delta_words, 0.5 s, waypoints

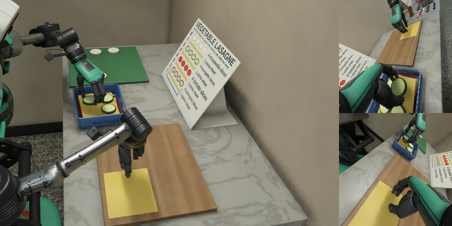R -78 703 717, 4 99 -17, -22 17 96, 27, tips 15 25 125, 24 68 125, 6 68 125, -10 41 66, -21 39 60. L -239 682 1041, 0 100 -1, -85 0 53, 48, tips 15 -14 124, 24 -77 125, 6 -76 125, -10 -41 60, -22 -40 54. Base. Camera 771, 4 57 82, 100 -6 0

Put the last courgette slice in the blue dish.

R right 0 close 1t500500500i500500500m500500500r500500500l500500500 L left 1 down 34 tipaway 0 close 15t500496500i500502500m500502499r500500500l500500500 B500500500
